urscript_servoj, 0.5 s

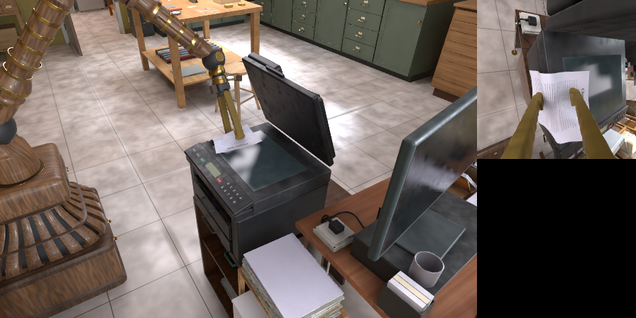R joints 17 37 97 -41 44 12, 871 -414 838, 0 -48 -88, 1 -88 48, 75. Camera 311 -1480 1585, 38 71 -59, 87 -49 -3
servoj([0.2976, 0.6469, 1.6923, -0.7129, 0.7759, 0.2055])
rq_move(118)

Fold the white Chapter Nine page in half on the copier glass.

servoj([0.2779, 0.6614, 1.7172, -0.8559, 0.7824, 0.3433])
rq_move(142)
